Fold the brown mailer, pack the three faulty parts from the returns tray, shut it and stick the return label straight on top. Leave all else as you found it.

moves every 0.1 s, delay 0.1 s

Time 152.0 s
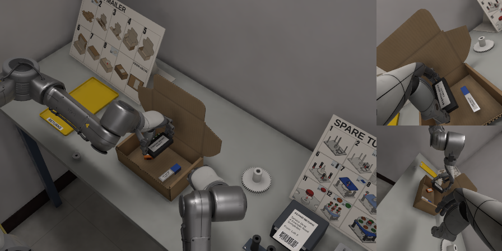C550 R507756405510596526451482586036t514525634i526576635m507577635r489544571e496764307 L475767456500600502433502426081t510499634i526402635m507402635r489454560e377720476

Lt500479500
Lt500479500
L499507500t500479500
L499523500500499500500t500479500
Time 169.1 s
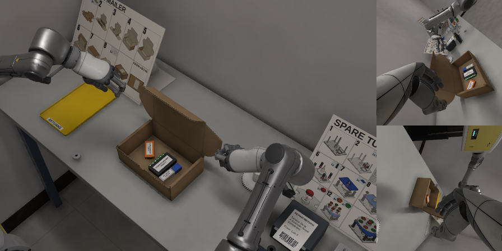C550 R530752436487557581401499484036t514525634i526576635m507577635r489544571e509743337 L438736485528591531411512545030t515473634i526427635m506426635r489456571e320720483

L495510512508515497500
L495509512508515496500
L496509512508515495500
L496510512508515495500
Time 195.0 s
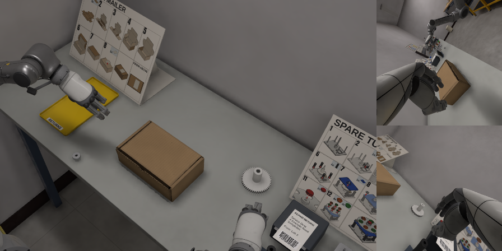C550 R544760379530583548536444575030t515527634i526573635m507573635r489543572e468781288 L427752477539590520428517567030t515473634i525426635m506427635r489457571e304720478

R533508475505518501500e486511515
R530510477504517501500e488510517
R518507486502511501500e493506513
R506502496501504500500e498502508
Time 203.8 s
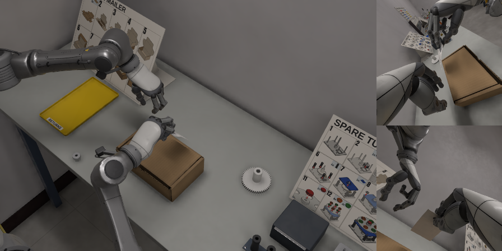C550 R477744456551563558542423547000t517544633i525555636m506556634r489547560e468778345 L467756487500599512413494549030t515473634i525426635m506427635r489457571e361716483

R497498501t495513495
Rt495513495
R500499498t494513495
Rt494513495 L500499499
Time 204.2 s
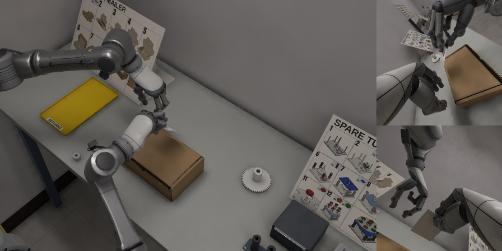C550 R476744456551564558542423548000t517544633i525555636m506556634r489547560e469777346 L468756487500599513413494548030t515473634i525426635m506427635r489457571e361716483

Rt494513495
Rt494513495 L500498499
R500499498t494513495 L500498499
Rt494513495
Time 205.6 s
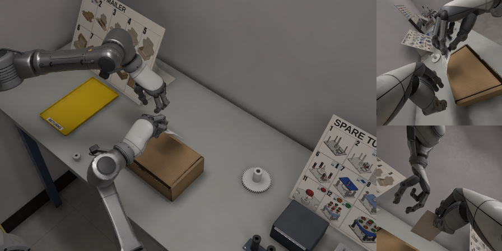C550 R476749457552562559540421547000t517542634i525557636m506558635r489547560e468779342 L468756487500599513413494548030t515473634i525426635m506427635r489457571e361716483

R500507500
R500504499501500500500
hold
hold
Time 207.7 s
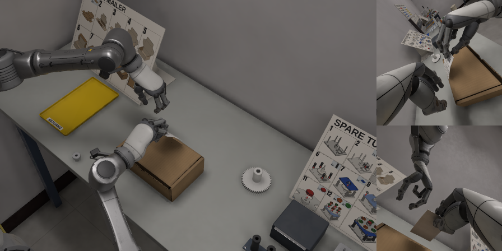C550 R476753457552561560543421543000t517542634i525557636m506558635r489547560e465781341 L468756487500599513413494548030t515473634i525426635m506427635r489457571e361716483

R499504498501501501500
hold
hold
R499503499
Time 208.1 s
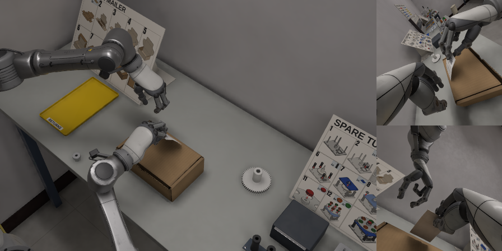C550 R475755457552561560545421542000t517542634i525557636m506558635r489547560e465781340 L468756487500599513413494548030t515473634i525426635m506427635r489457571e361716483

R499508499
R497511496t500500499
R495512493
R494513491
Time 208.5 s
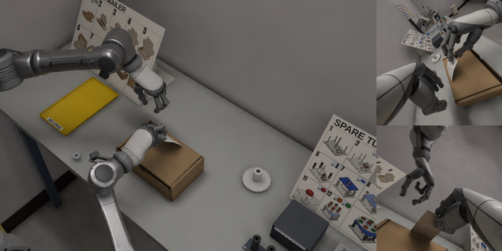C550 R474759455552561560545421542000t517542633i525557636m506558635r489547560e463783338 L468756487500599513413494548030t515473634i525426635m506427635r489457571e361716483

R493513491
R494514492
R495515493e499502491
R495514494e500501493
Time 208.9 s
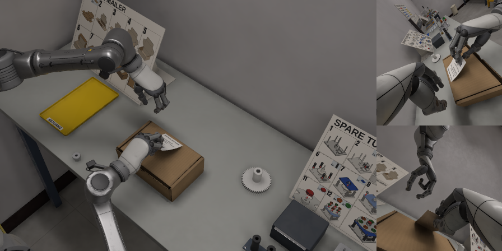C550 R472766452552561560545421542000t517542633i525557636m506558635r489547560e461785333 L468756487500599513413494548030t515473634i525426635m506427635r489457571e361716483

R496513494t500500501
R497508496
hold
Rt500501500
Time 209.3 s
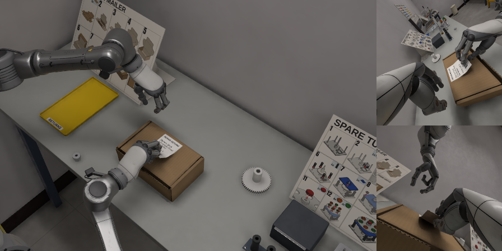C550 R470770451552561560545421542000t517542634i525557636m506558635r489547560e460785331 L468756487500599513413494548030t515473634i525426635m506427635r489457571e361716483

hold
L501500497501501499500
R500500499 L507505488504501498500
R500501499 L513511478507502497500
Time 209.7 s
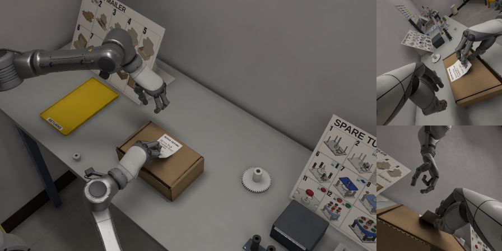C550 R470770451552561560545421542000t517542634i525557636m506558635r489547560e460785331 L468756486501599514413494549030t515473634i525426635m506427635r489457571e361717483

L516515473509502497500
R501501498 L517516473510502496500
L516517474509502496500
R500500499 L514517477508502497500
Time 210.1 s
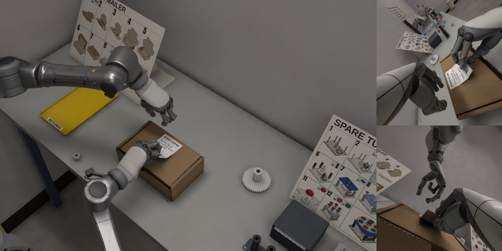C550 R471771451552561560545421542000t517542634i525557636m506558635r489547560e460785330 L476763476506596527414492550030t515473634i525426635m506427635r489457571e366723480

L509518485506501498500
L504518492503501498500
L501514497
Rt500500499 L500509498
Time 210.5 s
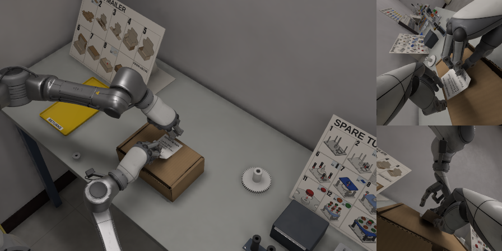C550 R471771451552561560545421542000t517542634i525557636m506559635r489547560e460785330 L480771471509594533415490551030t515473634i525426635m506427635r489457571e368729477

L500506499
L499506499
L499505500
Li501498501
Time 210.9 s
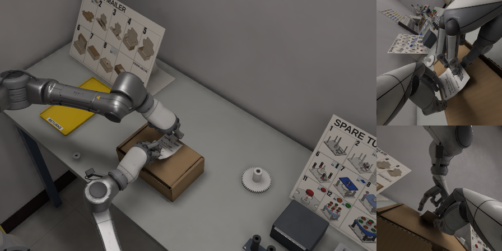C550 R470771451552561560545421542000t517542633i525557636m506558635r489547560e460785330 L480773471511594533415491552030t515473634i525428634m506427635r489457571e368730477

hold
hold
Rt500500501 Li501496502
hold
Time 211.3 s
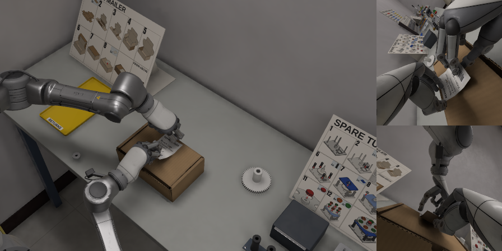C550 R471771451552561560545421542000t517542633i525557636m506558635r489547560e460785330 L480773471511594533415492552029t515473634i525429634m506427635r489457571e368730477

Li502495502
R500500500t500501500
Li502494501
hold
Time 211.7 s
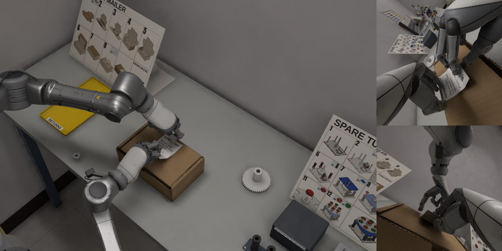C550 R471771451552561560545421542000t517542634i525557636m506558635r489547560e460785330 L480773471511594533415492552029t515473634i525429635m506427635r489457571e368730477

hold
Rt500497500i500503500m500503500 Li501493502
Rt499492500i500509500m500507500r500498503
Rt498490500i501509500r500499505
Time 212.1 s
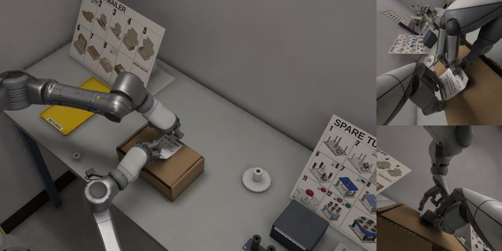C550 R470771451552561560545421542005t517539634i525560635m506561635r489546561e460785330 L480773471511594533415492552029t515473634i525428635m506427635r489457571e367730477

Rt498490501m500505501r500499506 Li502492501
Rt499493501r500499506
Rt499495501i500501500r500499505
R498498497r500498504 Li502492502
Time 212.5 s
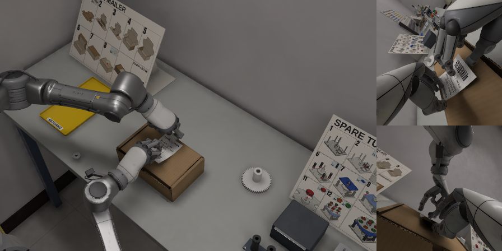C550 R470771451552561560545421542020t515530634i526566636m506566635r489545568e460785331 L480773471511594533415492552030t515473634i526427635m506427635r489457571e367730477

R494497493t500499500
R490497488
R486497484t500500499 Li501492502
R484497482e494504490 Li500492502
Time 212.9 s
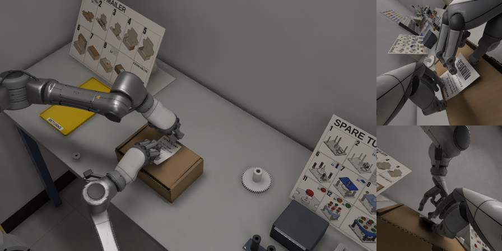C550 R468770448552561560545421541021t515530635i526567636m506566636r489543571e458787328 L480773470511594532415492552030t515473634i527427635m506427635r489457571e367730477

R483496482t500501500e494503490
R485495482t500503500e493503490
R486492482t501504500e492504491 Li500494501
R489493485e494503494 Li500495501
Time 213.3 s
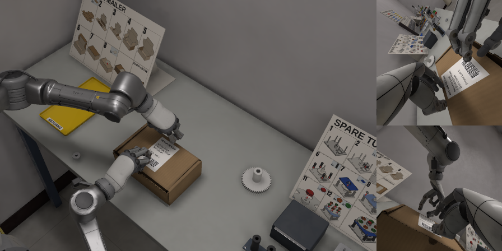C550 R461768440552561560545421542019t515532634i526567636m506566636r489543571e455788323 L480773470511594532415492552031t515473634i526426636m506427635r489457571e367730477

R494496493t500502500
R499499499
hold
hold
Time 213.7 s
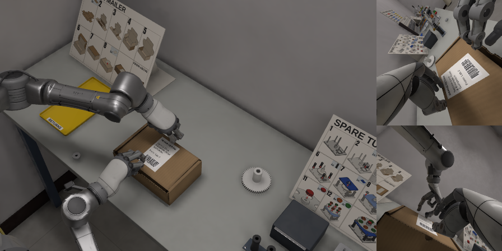C550 R459767438552561560545421542016t516534634i526567636m506566636r489543571e455789322 L480773470511594532415492552030t515473634i525426636m506427635r489457571e368730477

Li501495501
R501498498 L498506500
R504492491497497501500 L493506495
R506487483495495502500 L488506488
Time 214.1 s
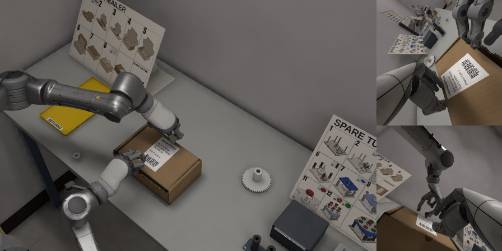C550 R460766436550562560544422544016t516534634i526567636m506566636r489543571e456788321 L479773470511594533415492552031t515473634i524425636m506427635r489457571e367730477

R506484479494494502500 L485506483i502497501
R507483478494494502500 L484505482
R507483479494494502500 L484505482i503497501
R507485481495494501500e520492491 L484506483
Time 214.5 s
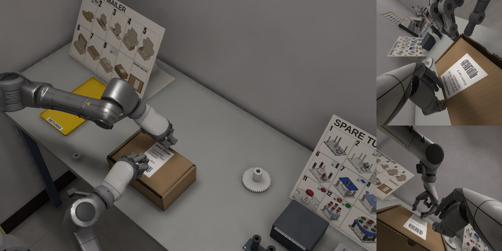C550 R462759427542569558542428555016t516534634i526567636m506566636r489543571e461787315 L474773463511594533414492551031t515473634i524425636m506427635r489457571e362733477

R504491488497497501500 L484506484i503498500
L484506483i503498500
L484506484
R499499500 L484505484i503497501
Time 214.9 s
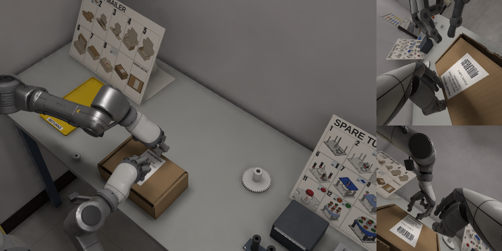C550 R463757424540571558541430558016t516534634i526567636m506566636r489543571e465786314 L468773456511594533414492551030t515473634i525427635m506427635r489457571e358735477

L485506483
L486506484
L490506489
Li503495502
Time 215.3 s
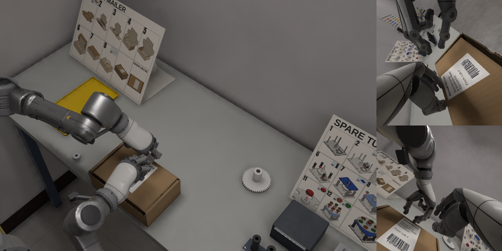C550 R463757424540571557541430558016t516534634i526567636m506566636r489543571e465786314 L463773451511594533414492551029t515473634i526428635m506427635r489457571e355737477

hold
Li503494502
R502499499500499500500t500498500i500502500m500502500 L497504499t500502500i503491501m500497500
R512499498499498500500t499495500i500506500m500506500 L496495500499499501500t499505500i503486501m500494500
R522498497499496500500t499492500i500509500m500509500 L494484500497498499500t499508500i502481500m500491500
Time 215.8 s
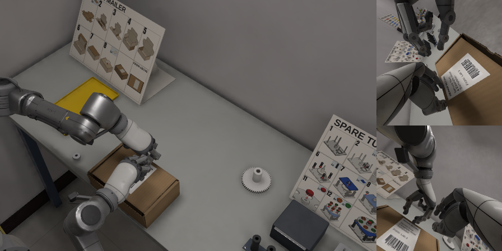C550 R464757424540572558541430559018t516533634i526568635m506567636r489543571e467785313 L463773451511594533414492551032t515474634i527426635m506425635r489457571e355737477

R526497496499495500500t498490500i500510500m500511500 L491476504497497498500t498510500i500483499m500489500
R526496496499495501500t498489500i500511500m500511500e529483483 L484475508497496497500t498510500i498494499m500490500
R525497497499496501500t498489500i500511500m500511500e528482484 L474477513496494497500i498501500
R525497497499496500500t498490500i500510500m500510500 L466479518496493497500i498504500
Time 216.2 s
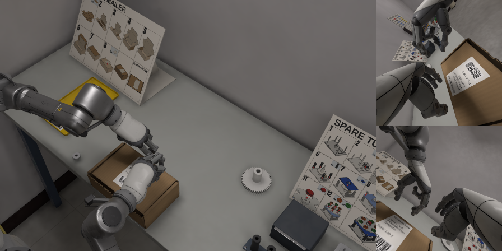C550 R477756423534573559537432563047t513520634i526582636m506583636r489543571e479778305 L456762454513595528411499545060t513486634i527409635m506412635r489457571e346733480

R525497497499496500500 L461481520496493496500t500501500
R526496497499496500500 L460482521496493496500
R527497497499495501500 L460481521496492497500
R527497496499495501500 L461480521496492497500
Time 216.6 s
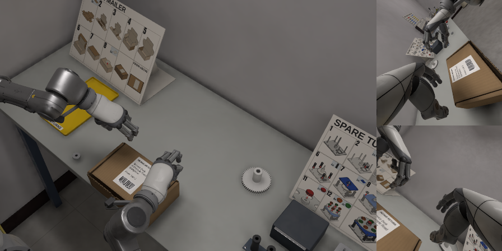C550 R487755422530574559533433567059t512513634i526588636m507589636r489543571e489769298 L441755462516596524407506536060t512487634i526411635m506411635r489457571e325728481

R526497496500496500500e520477484 L461481521496493497500
R525497496500496500500e519477485 L461481520495493496500
R526497496499496501500e517478486 L461481520495492496500
R524497496499496501500 L463482519496493497500
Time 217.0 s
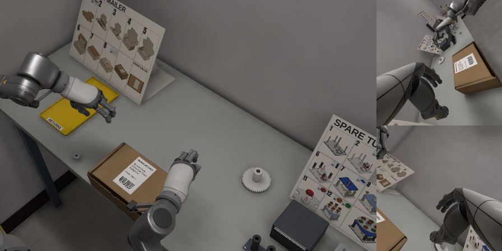C550 R500754421525576560529435570059t512513634i526588636m506589636r489543571e497759290 L422745472520596519404515523060t512487634i526411635m506411635r489457571e302718478

R514497497 L477489511498496499500
R505498499
L500500500
R500500500
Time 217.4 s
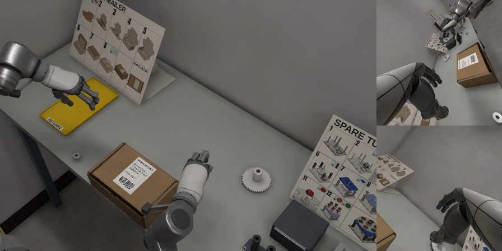C550 R504753421523576561528435571059t512513634i526588636m506589636r489543571e499756288 L416743475520596518403517519060t512487634i526411635m506411635r489457571e295714476

hold
hold
R498499498 L498499498
R498499498 L498500498
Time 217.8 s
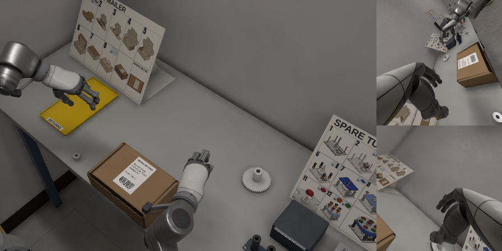C550 R504754421523576561528435571059t512513634i526588636m506589636r489543571e499756288 L416743475520596518403516519060t512487634i526411635m506411635r489457571e295713476

R499499498
hold
L499499499
hold
R499501506497497501500 L506503493500504501500t501496500i500504500m500503500
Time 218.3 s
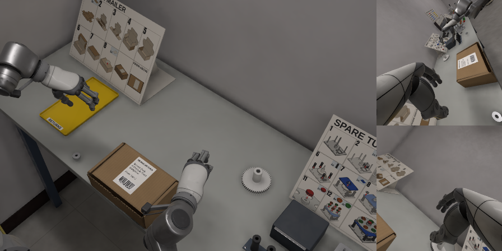C550 R504753420523576561528435571059t512513634i526588636m506589636r489543571e499756288 L415743475520596518403516519060t512487634i526411635m506411635r489457571e294713476

R498505518493493503500 L518511483501511504500t501493500i500507500m500507500
R498507525490491505500 L528516477501516507500t502490500i500510500m500510500
R499508527489490505500 L532518474501517507500t502489500i500511500m500511500
R498507526489490505500 L531517471501516506500t500497500i500501500m500502500
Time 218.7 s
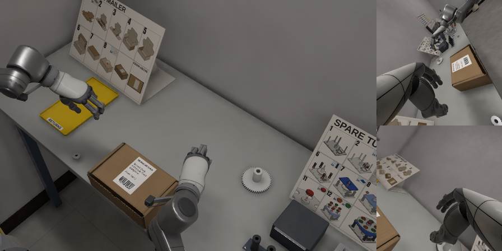C550 R503756429514583554523445580060t512513634i526589636m506589636r489543571e509746298 L424748468516597516407509536044t514479634i526419635m506419635r489457571e310718481

R497505526488490506500 L529515469502515506500t501484497i499507499m500507498r500500498
R496505526488490506500 L526515468503514505500t500501500i500502500m500502500r499500500
R496506527489490506500 L522516466503511504500t500499500i500504500m500504500r500500501
R496506528489490505500 L519516464505508502500t500495500i500503500m500503500r500500501
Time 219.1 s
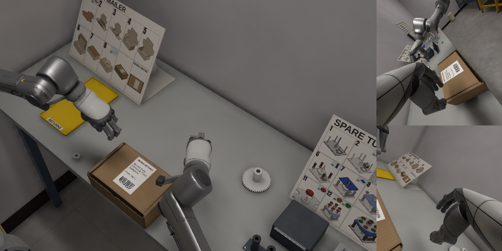C550 R501761442497593537512463592060t512513634i526589636m506589636r489543571e518731313 L438757453510598517418498557031t515473633i525425635m506425635r489457571e331724483

R496506527489489505500 L517514460506507500500t502477494i499510498m500510497r500500497
R496507526489490506500 L516513459507505499500t500501501i500500501m500500501r500499500
R496507527489490505500e503466546 L514514458507504499500i501497501r500500501
R497507527489490505500 L509517466507503498500i501495501
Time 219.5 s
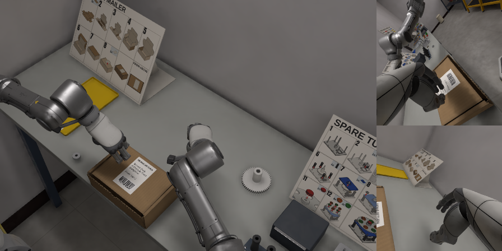C550 R499765454485597519499480598060t512513634i526589636m506589636r489543571e521717332 L446764435511596526423492564023t516467633i525428635m506428635r489456571e347732480

R497506528489490505500 L502522480506502497500m500498500
R495507527490491504500 L498522491
R493509524491492504500 L498515497501500498500
R492513518493494503500 L498509499
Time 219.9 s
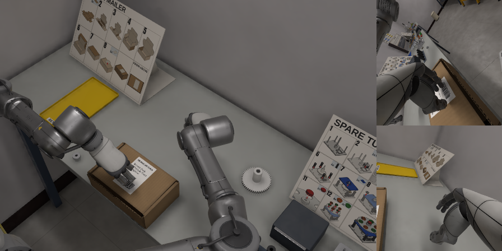C550 R498769463477597503488494599060t512513634i526589636m506589636r489543571e516711352 L447772430514594531424490564029t515472634i526427635m506426635r489457571e349740476

R492517512496497501500 L499507500
R493520507498499500500 L500506501
R493523504 L502505504
R494519503500500500500 L505505509i500498501
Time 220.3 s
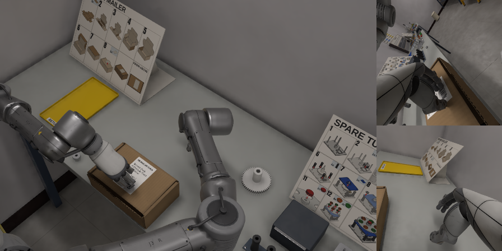C550 R495777468475597496483499599060t512513634i526589636m506589636r489543571e512715359 L447774430516594531424492564029t515472634i525428634m506426635r489457571e348741476

R497510501 L509504514i500497501
L511504517
L512504518i501494502
L512504518
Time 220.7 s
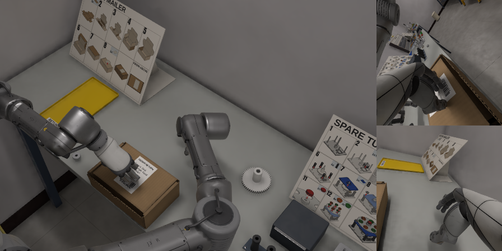C550 R493781469475597496483499599060t512513634i526589636m506589636r489543571e511717360 L452774436515594530424492565028t515472634i525431634m506426635r489457571e349739477

L513504518i501492503
L513505519i501491503
L513506519i501490503
L513507519
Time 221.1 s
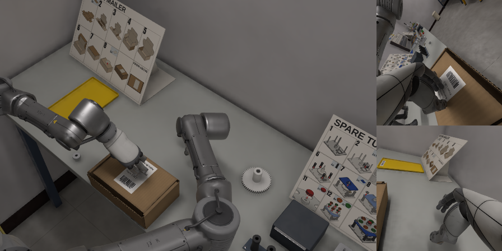C550 R493781469475597496483499599060t512513634i526589636m506589636r489543571e511717360 L457773442516594530424492565028t515472634i525431635m506426635r489457571e352736478

L514507520i501489502
L511507516i501488502
hold
Li501488502
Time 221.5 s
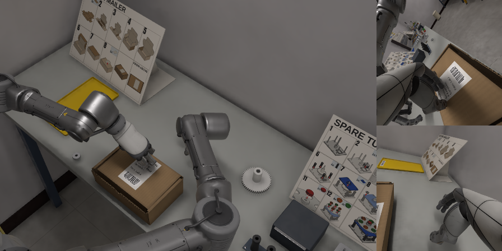C550 R493781469475597496483499599060t512513634i526589636m506589636r489543571e511717360 L462773448516594530424492565029t515472634i525429635m506426635r489457571e354734478

L500507502i501488502
Li501487502
hold
hold
R502501501 Li502487503
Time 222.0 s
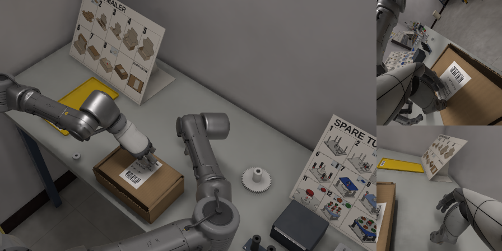C550 R493781469475597496483499599060t512513634i526589636m506589636r489543571e511717360 L462773448516594530424492565029t515472634i525428635m506426635r489457571e354734478

Li502486503
R501500500
hold
Li501485503
hold
L504508506i501484502
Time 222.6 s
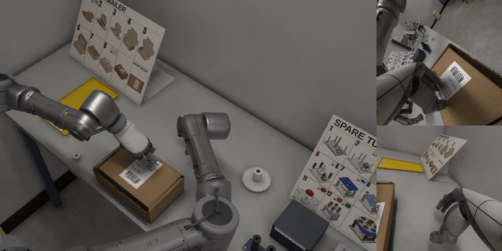C550 R494781469475597496483499599060t512513634i526589636m506589636r489543571e511717360 L462773448516594530424492565029t515472634i525428636m506426635r489457571e354734478

L511508513
L514508518
L514508519
L514509520
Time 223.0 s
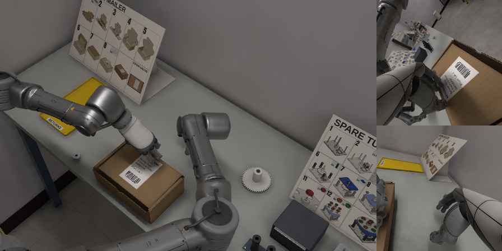C550 R494781469475597496483499599060t512513634i526589636m506589636r489543571e511717360 L467772454516594530424493565031t515472634i526423636m506426635r489457571e357732479

L514510519
L513510518i502490502
L512509517i503491502
L508506511i503493501
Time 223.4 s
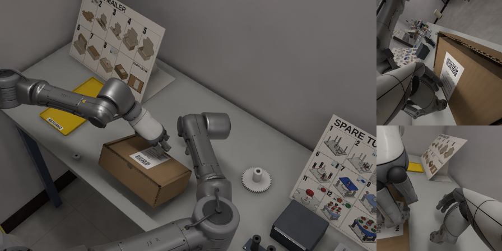C550 R494782470475597496483499599060t512513634i526589636m506589636r489543571e511717360 L473774462516594530424492564033t515472634i524420637m506426635r489457571e361730479

Li503496500
Li503499500
Li502501500
Li501503500
